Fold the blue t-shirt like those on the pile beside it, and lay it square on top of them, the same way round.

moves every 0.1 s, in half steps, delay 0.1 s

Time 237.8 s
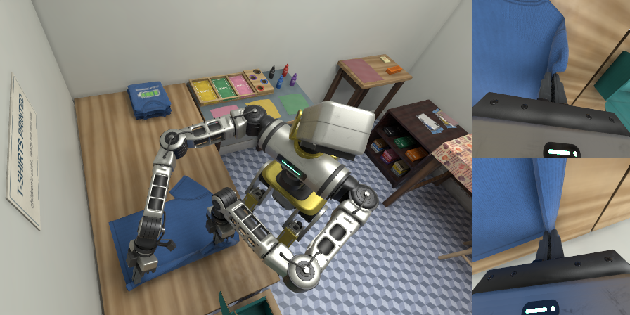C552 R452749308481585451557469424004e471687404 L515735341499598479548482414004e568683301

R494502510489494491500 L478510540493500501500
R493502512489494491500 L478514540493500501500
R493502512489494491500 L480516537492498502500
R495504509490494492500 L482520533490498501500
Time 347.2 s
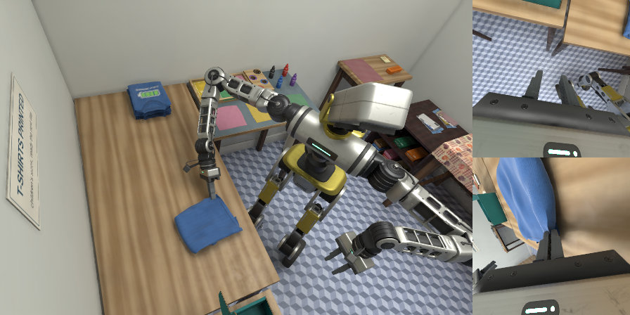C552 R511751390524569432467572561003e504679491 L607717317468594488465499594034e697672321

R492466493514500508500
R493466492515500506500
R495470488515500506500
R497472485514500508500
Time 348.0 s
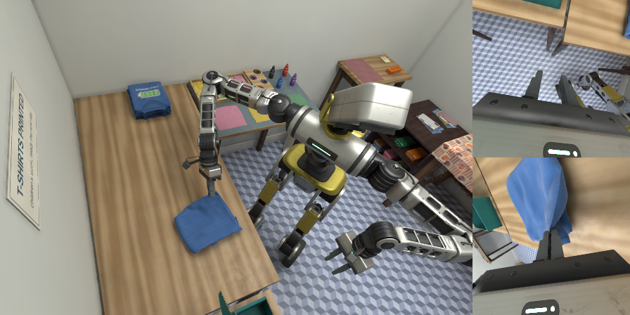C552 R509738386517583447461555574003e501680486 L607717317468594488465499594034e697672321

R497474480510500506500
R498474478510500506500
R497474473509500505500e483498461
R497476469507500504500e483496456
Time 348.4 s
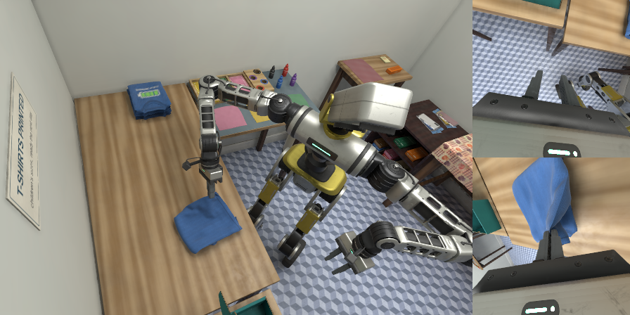C552 R508731381512588454458546578003e497681479 L607717317468594488465500594034e697672321

R498478467505500503500
R498480467503500502500
R497486469
R499492470502500501500
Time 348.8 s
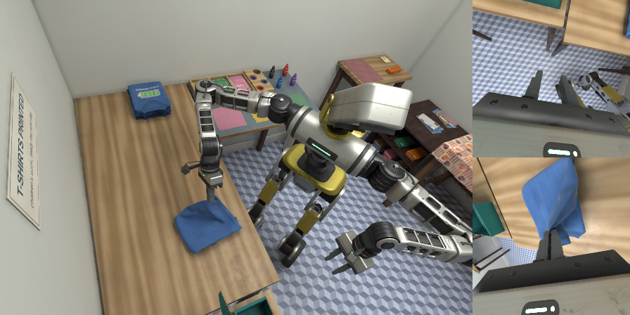C552 R508727373511590457457543580003e494681470 L607717317468594488465500594034e697672321

R501496473
R503498474500500500500
R505502475497500498500
R505504475
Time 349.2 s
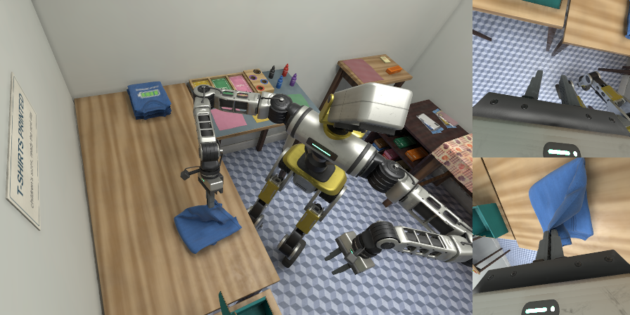C552 R508726368511590458457543580003e493681463 L607717317468594488465500594034e697672321

R506506476497500498500
R509508480497500498500
R511512481497500498500
R510514483497500498500
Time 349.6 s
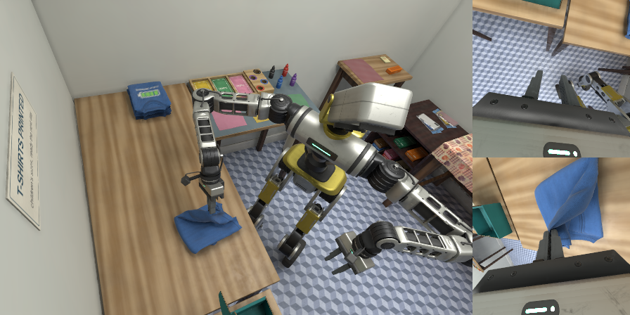C552 R510728363512589455458546579003e492683459 L607717317468594488465499594034e697672321

R507510488
hold
hold
hold
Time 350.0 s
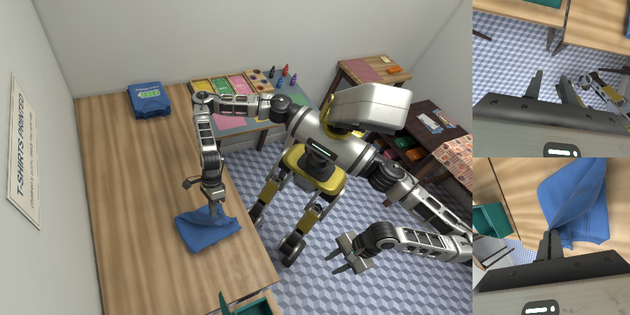C552 R511729361513588454458547578003e492684457 L607717317468594488465499594034e697672321

hold
hold
R497500501
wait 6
R504508505498500499500
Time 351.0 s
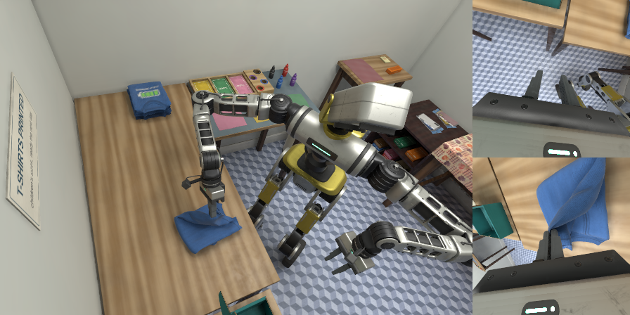C552 R511729361513588454458547578003e492684457 L607717317468594488465499594034e697672321

R510516508497500498500
R510520510497500498500
R510520510497500498500
R511518513495500497500
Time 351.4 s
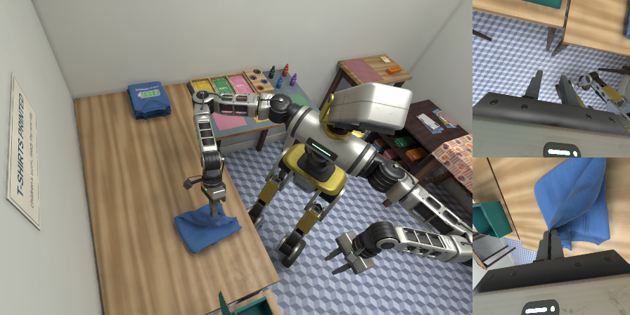C552 R512732362514587453459549577003e493685459 L607717317468594488465499594034e697672321

R510518515
R508518514497500498500
R507520513495500497500
R504520514
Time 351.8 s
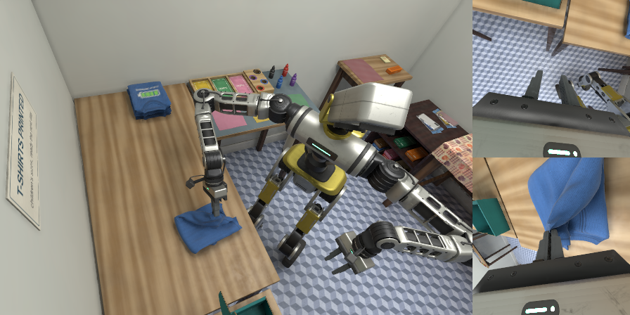C552 R514736365515585450460552575003e494686464 L607717317468594489465499594034e697672321

R503520515497500498500
R506518515497500498500
R506518517497500498500
R504518518497500498500
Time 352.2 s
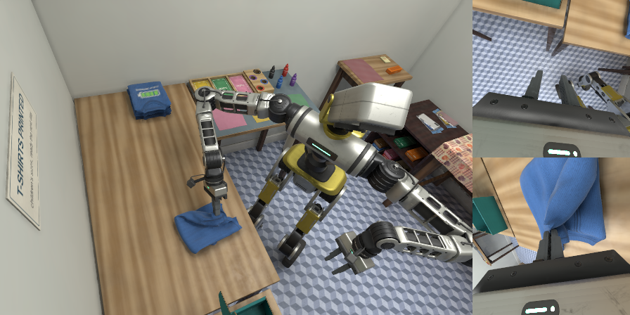C552 R515740368517583447461555574003e495687468 L607717317468594489465499594034e697672321

R503516520495500497500
R501516519495500497500
R502514517497500498500
R501508510
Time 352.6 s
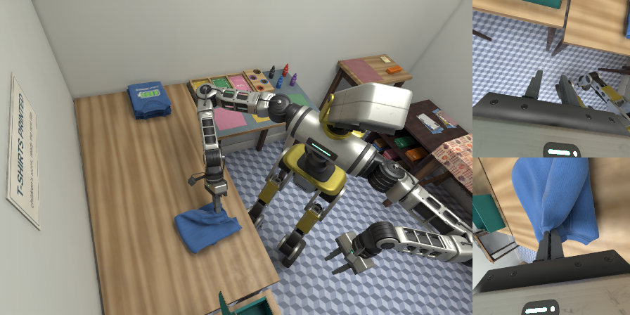C552 R516744372518581444462558572003e496687473 L607717317468594488465499594034e697672321

hold
hold
R500506504497500498500
R501512507494500499500
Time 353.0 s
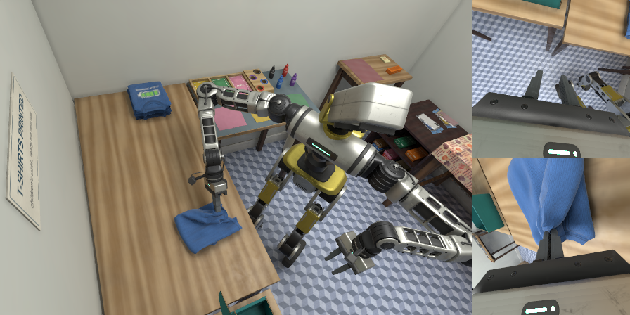C552 R516745373518581444462559572003e497687475 L607717317468594488465499594034e697672321

R500514509494500499500
R500512509495500497500
R499510511495500497500
R498510512495500497500
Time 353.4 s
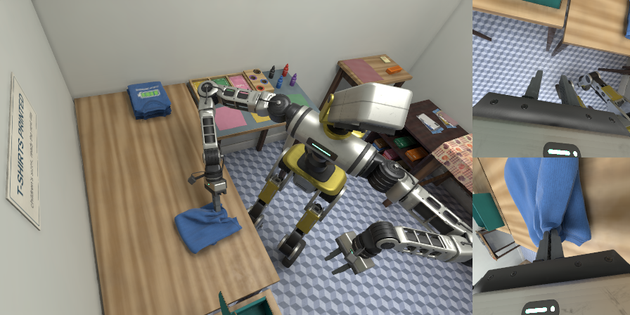C552 R516748375520578440463562569003e498687477 L607717317468594489465499594034e697672321

R498508512495500497500
R497506514495500497500
R496506516
R496506516498500499500
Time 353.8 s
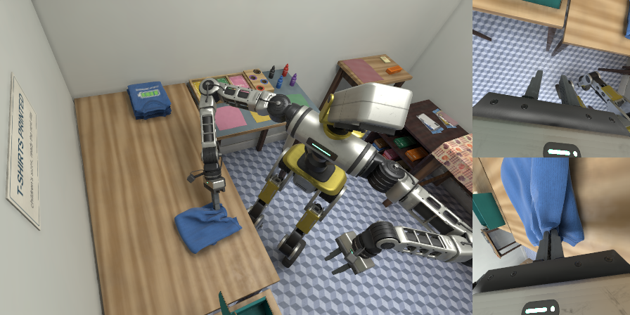C552 R515749378521575438464566567003e499686481 L607717317468594489465499594034e697672321

R496504516498500499500
R497504517498500499500
R497504517498500499500
R497502514
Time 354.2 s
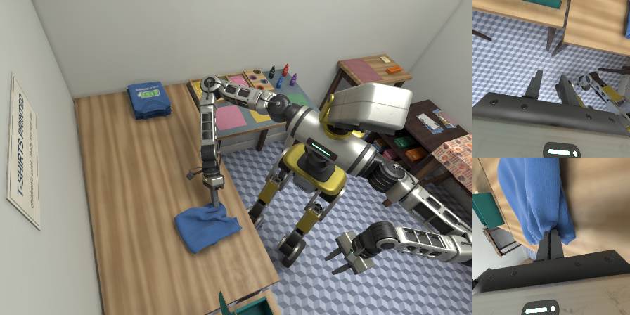C552 R514750382522574437465567566003e500684484 L607717317468594489465499594034e697672321

R498502512
R498502512
R496502511
R496502511
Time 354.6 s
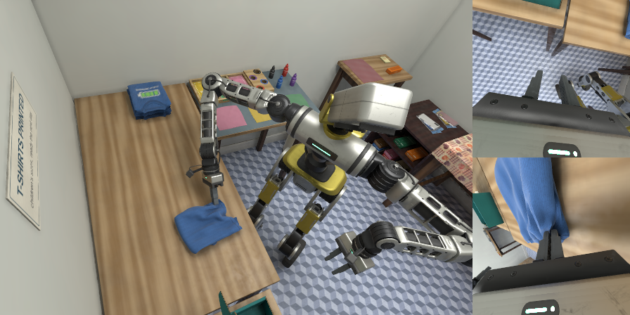C552 R514751385522574436465567565003e501683486 L607717317468594488465499594034e697672321

hold
R498500503
hold
hold
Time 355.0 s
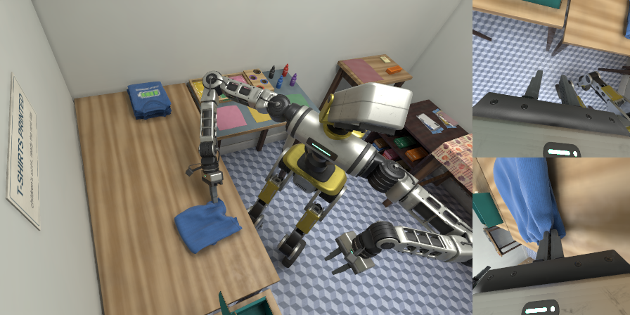C552 R513751386522574436465567565003e502682488 L607717317468594488465499594034e697672321

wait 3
R498500503 L495500502498504499500
R495502509 L488500505498508499505
L484498507499508502500
R498500503500500500515 L483498509499510502500
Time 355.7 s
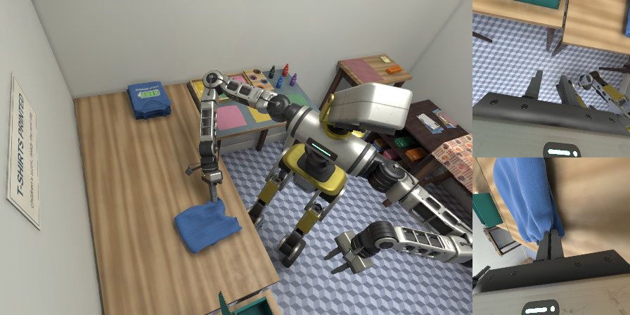C552 R513751387522574436465567565003e502682488 L607717318468594488467500594034e696672320

R500498500500500500511 L482498508499512502500e486492492
R500496500 L479500509499512502500
L479500509499512502500
R499498502 L479500509499512502500
